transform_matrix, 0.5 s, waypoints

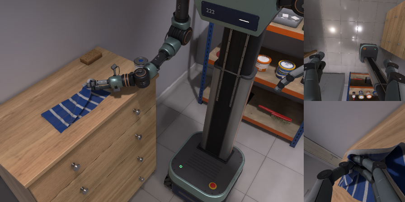R 484 -439 70, 65 -75 -12, -55 -37 -75, 0, tips 0 -9 145, 12 3 146, -12 3 146. L 411 362 376, 0 0 -100, 0 -100 0, 126, tips 0 75 145, 12 -74 147, -12 -74 147. Camera 1059 356 854, -58 -45 -68, -60 80 -1
right matrix: -0.515 -0.553 0.655 0.484 -0.556 -0.366 -0.746 -0.439 0.653 -0.748 -0.119 0.070; gripper: 0.000; thumb: 0.000 -0.009 0.145; index: 0.012 0.003 0.146; middle: -0.012 0.003 0.146
left matrix: 1.000 0.000 -0.002 0.411 0.000 -1.000 0.000 0.362 -0.002 0.000 -1.000 0.376; gripper: 0.126; thumb: 0.000 0.075 0.145; index: 0.012 -0.074 0.147; middle: -0.012 -0.074 0.147

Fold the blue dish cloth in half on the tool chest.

right matrix: -0.506 -0.550 0.665 0.478 -0.553 -0.385 -0.739 -0.437 0.662 -0.742 -0.109 0.069; thumb: 0.000 0.009 0.136; index: 0.012 -0.010 0.140; middle: -0.012 -0.012 0.139
left matrix: 1.000 0.000 -0.001 0.411 0.000 -1.000 0.000 0.362 -0.001 0.000 -1.000 0.377
